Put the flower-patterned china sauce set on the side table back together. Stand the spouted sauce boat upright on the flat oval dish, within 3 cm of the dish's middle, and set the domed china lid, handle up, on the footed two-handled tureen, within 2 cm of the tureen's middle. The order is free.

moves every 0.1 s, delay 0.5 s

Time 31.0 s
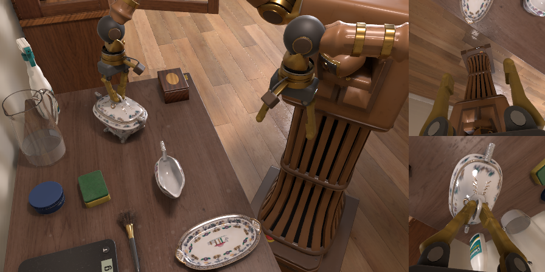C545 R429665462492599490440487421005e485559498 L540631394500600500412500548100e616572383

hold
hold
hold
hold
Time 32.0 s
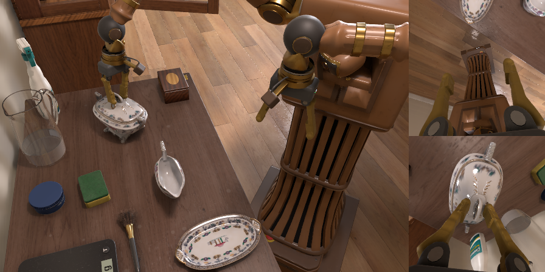C545 R429665462492599490440487421028e485559498 L540631394500600500412500548100e616572383

R504477502 L510500498
R505472502500501500500 L512500497
R507469501500503499500 L514500496
R510466495500505498500 L515499495
R515467489500507497509 L516499495
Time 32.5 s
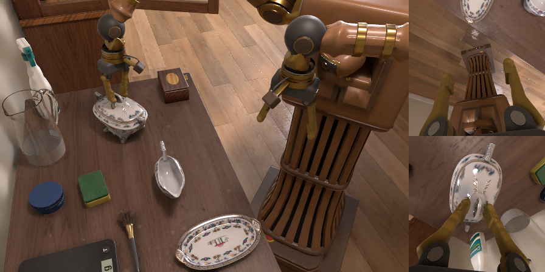C545 R429663462492599490440487421028e486558499 L541631393500600500412500548100e617572383

R520472481499509497500 L517498494
R525478474499510497518 L519499493
R528485468499511496500 L521499492
R530491463499512496512 L521499491
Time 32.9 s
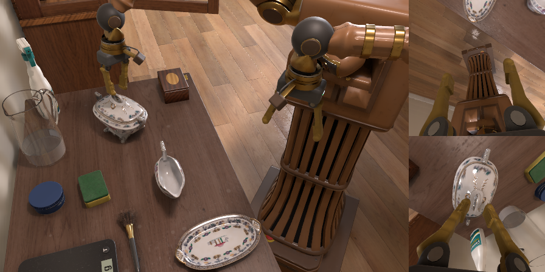C545 R430655462492599490439487422028e489553500 L544631392500600500412500548100e620571381

R531497460498512496500 L522499491
R531500459498512496512 L522498491
R532505458498512495500 L522498491
R533508457498513495512 L522498491
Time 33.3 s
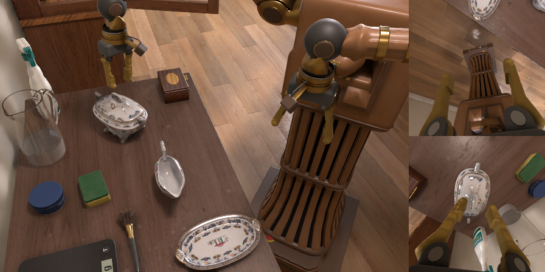C545 R435646457494599490432488428047e495547498 L549631390500600500412500548100e625571379

R534511457498513495500 L521498491
R533513457498513496511 L522498491
R532514459498512496500 L522497492
R530516460498512496510e505520453 L522498492
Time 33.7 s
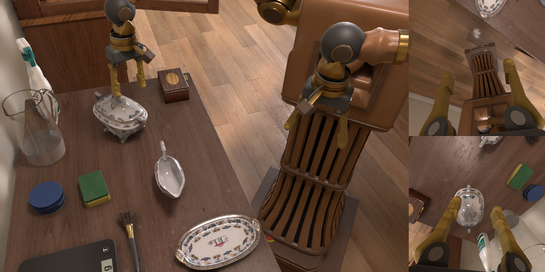C545 R445644444497599489422491438069e499545489 L556631386500600500412500548100e632571376

R527518462498512496500 L520498492
R524519465498511496500 L520499492
R521521469498511497500 L519499493
R519523473498510497500 L518499494
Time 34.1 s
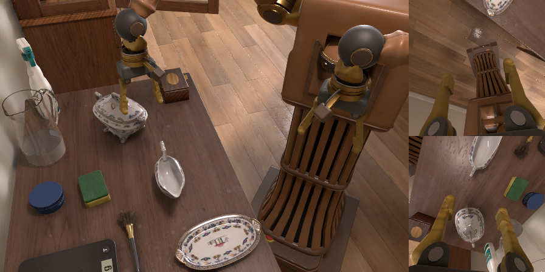C545 R455647429500599488414494450090e503545479 L562631383500600500412500548100e639571374

R517524477498508498500 L517498494
R516524480498506498500 L515499495
R512523485 L514499495
R510522489 L512499497
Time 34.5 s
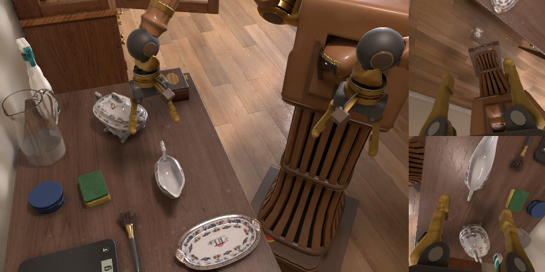C545 R464653416503599486408497462100e505548468 L569630380500600500412500548100e645571372

R506519493 L510499497
R504516495 L508499498
R502512498 L506499499
R501507500 L505499500
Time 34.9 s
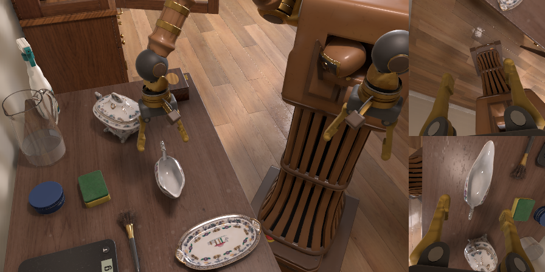C545 R469661408504599484404500471100e506553460 L574630377500600500412500548100e651571372

R501504501
hold
hold
hold
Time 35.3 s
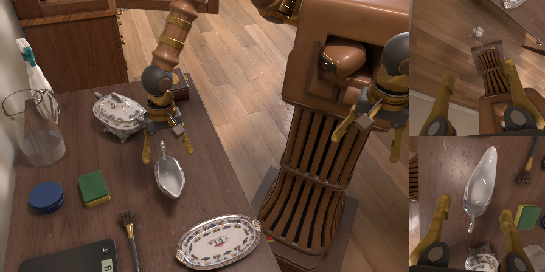C545 R472668404505599484404500472100e505557457 L578630375500600500412500548100e654572371

hold
hold
hold
L501498503
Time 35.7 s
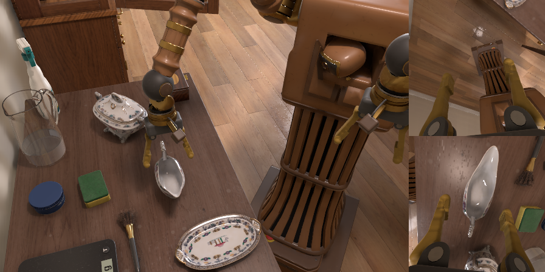C545 R472670404505599484404500472100e504559456 L579630375500600500412500548100e656572371

L501498504
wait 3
R501501501
R500504501
R500509500
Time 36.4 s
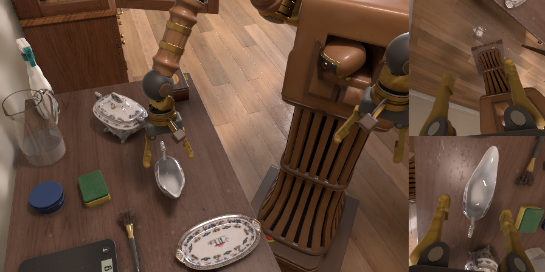C545 R472670404505599484404500472100e504559456 L579630375500600500412500548100e656572371

R500514499500501500497
R500519498
R501523497
R501525496
R501525497
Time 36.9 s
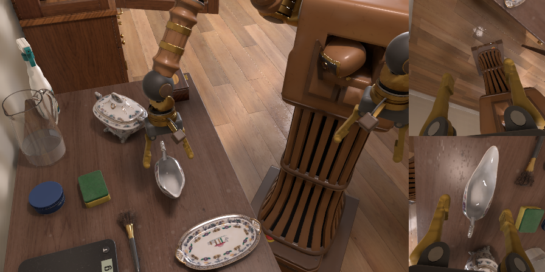C545 R472671403505599484404500472100e504559455 L579630376500600500412500548100e656571371

R501523498
R501520498499500500497
R501515499
R501510500
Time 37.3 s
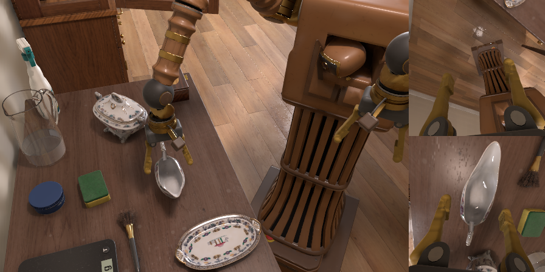C545 R472676402505599484404500473097e502563453 L579630376500600500412500548100e656571371

hold
hold
hold
hold
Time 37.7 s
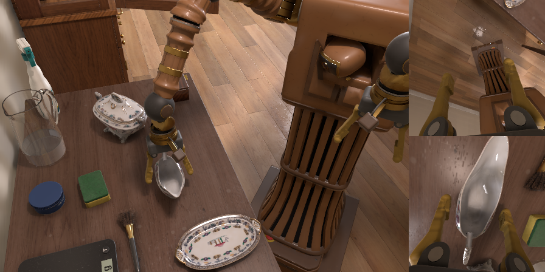C545 R472684401505599484404500473096e501570451 L579630376500600500412500548100e656571371

hold
hold
R500499502500500500490
hold
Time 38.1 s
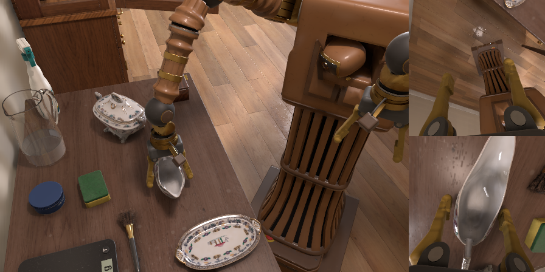C545 R472687400505598483404500473094e500572450 L579630376500600500412500548100e656571371

hold
hold
R501499502500500501484
hold
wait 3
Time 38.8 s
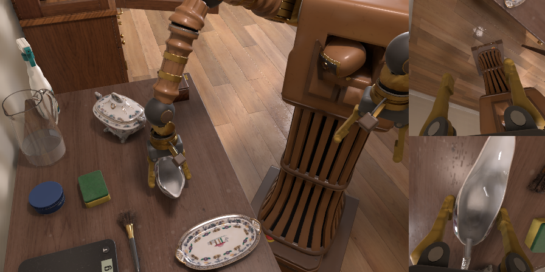C545 R472687400505598483404500473084e500572450 L579630376500600500412500548100e656571371

hold
hold
hold
hold
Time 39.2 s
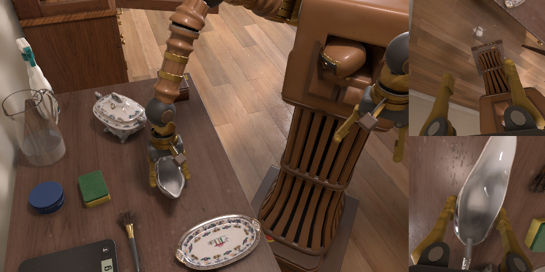C545 R472687400504598483404500473076e500572450 L579630376500600500412500548100e656571371

hold
R500500501
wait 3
R500499501
R500497501
R500494501
R500491502
R501489502
R501489503
R501490502
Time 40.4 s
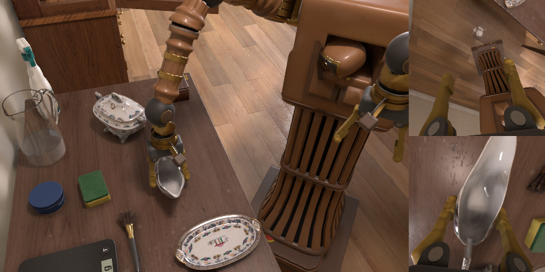C545 R472687400505598483404500473076e500572450 L579630376500600500412500548100e656571371

R501491502
hold
hold
hold
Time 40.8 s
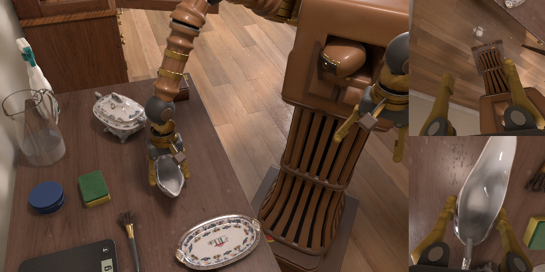C545 R472685400504599483404500473076e500570450 L579630376500600500412500548100e656571371

hold
hold
Re491516498
Re484517505
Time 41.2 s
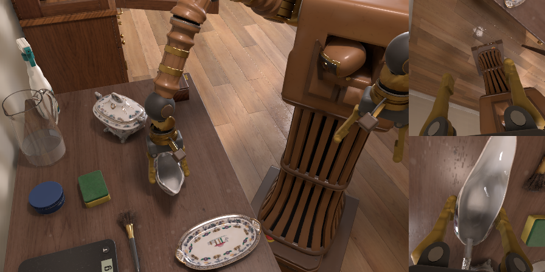C545 R472683400504599483404500473076e501569451 L579630376500600500412500548100e656571371

Re479519509
Re477521511
Re477522512
Re477524512
Re477526513
Re477528513
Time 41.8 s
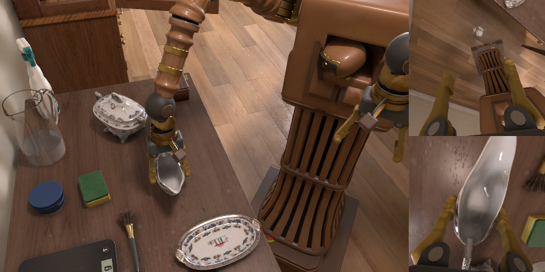C545 R472683400504599484404500473076e499569452 L579630375500600500412500548100e656571371

Re477530514
Re478532514
R500497502
R500496502
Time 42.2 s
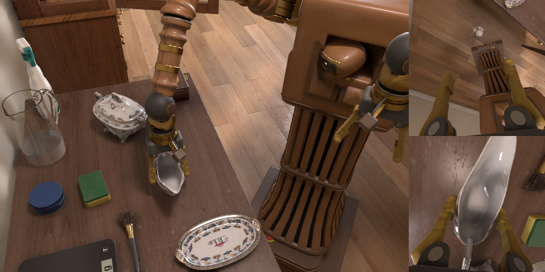C545 R472683400504599484404500473076e492571459 L579630376500600500412500548100e656571371

R501494501
R502493501500500500500
R502491500500502500500
R503490499500505500500
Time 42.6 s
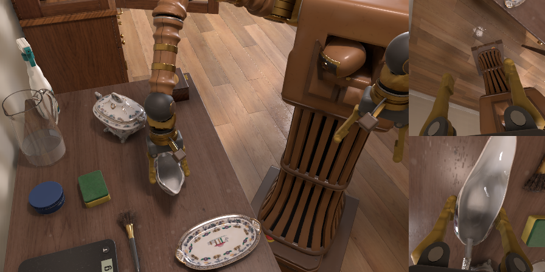C545 R472683400505599484404500473076e485576466 L579630376500600500412500548100e656571371

R504489497500507500500
R506488495500509500500e505505486
R508488493500510500500e506505484
R509488492500511501500
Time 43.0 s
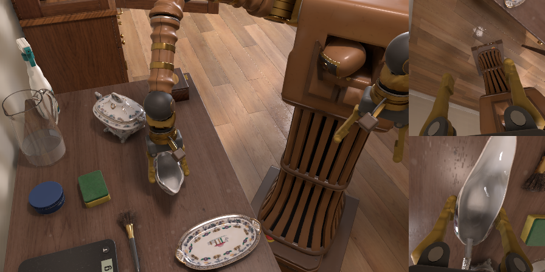C545 R471682400505599483404500473076e483577469 L579630376500600500412500548100e656572371

R511488490500513501500
R512488488500514501500
R513489487500515500500
R513490486500516500500
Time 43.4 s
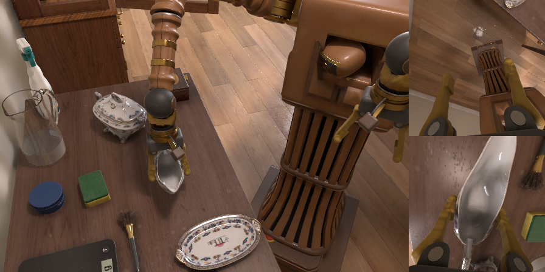C545 R472680399504599483402500480076e485575469 L579630376500600500412500548100e656572371

R514490484500517500500
R515490483500517500500
R516492481500518500500
R517493481500518501500
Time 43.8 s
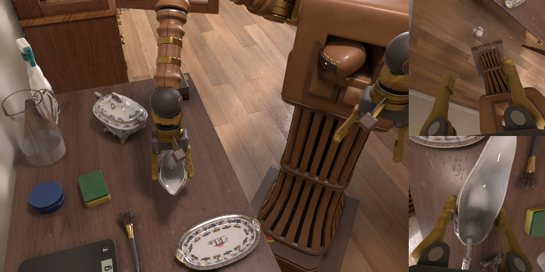C545 R475676396501599483400500493076e488572465 L579630376500600500412500548100e656571371

R517495480499519501500
R518495479499520501500
R518496479499520500500
R518496479500520500500
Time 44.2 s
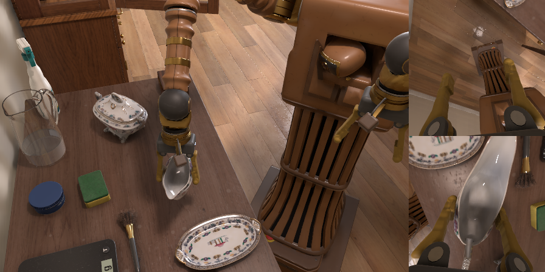C545 R479674390498599483401500512076e494569459 L579630376500600500412500548100e656571371

R519497479500520500500
R520497479500520500500
R520499480500520500500
R520500481500519500500
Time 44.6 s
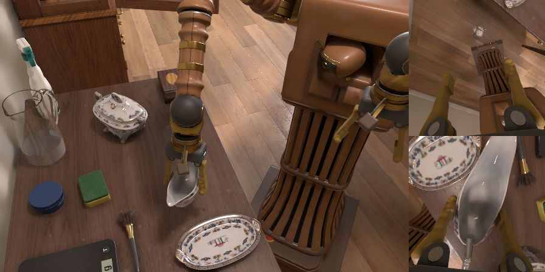C545 R484672383494599484405500533076e501567452 L579630376500600500412500548100e656571371

R518501482499519500500
R517501483499518500500
R517502484499518500500
R517503484500517500500
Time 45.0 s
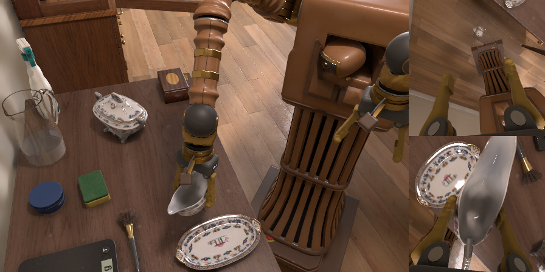C545 R490672376491599486415500553076e510568444 L579630376500600500412500548100e656571371

R516504485500517501500e512537478
R515505486500516501500e508539481
R513506488500515500500
R512507490499513500500
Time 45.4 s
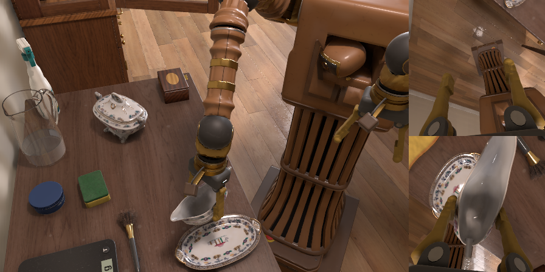C545 R495673369488599488429500570076e517570438 L579630376500600500412500548100e656571371

R510507492499512500500
R509508494499511500500
R507508497500509500500
R506509499
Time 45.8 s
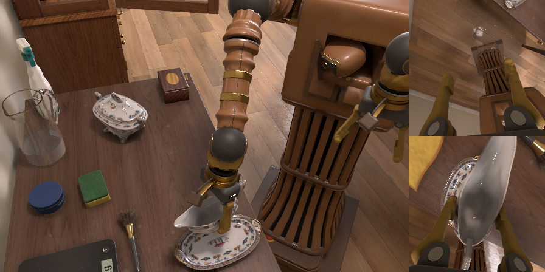C545 R500674363486599491444500583076e523575433 L579630375500600500412500548100e656571371

R504507500500503500500
R503506501
R502503501
R502502503
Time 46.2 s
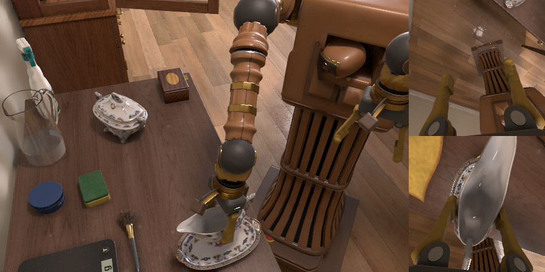C545 R503677360485599493456500590076e526581430 L579630376500600500412500548100e656572371

R502500503
hold
hold
hold
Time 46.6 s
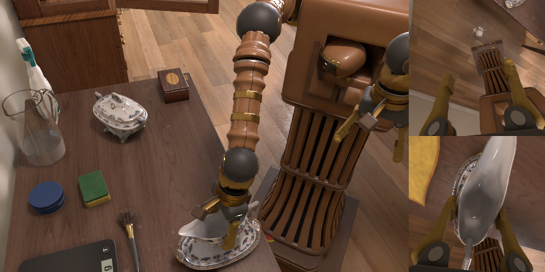C545 R504681358485599494461500592076e527584428 L579630376500600500412500548100e656572371

R502498503
R502499503
R502500503
R502502503
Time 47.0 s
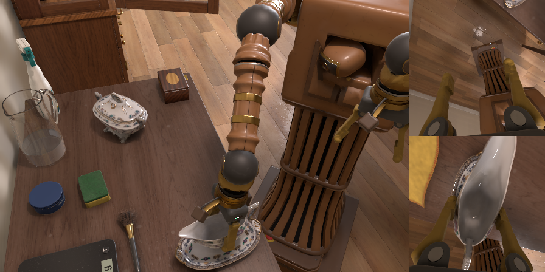C545 R504682358485599494461500592076e527585428 L579630376500600500412500548100e656572371

R502502503
R501503503
R501502503
R501502503
R501501504
R502501504
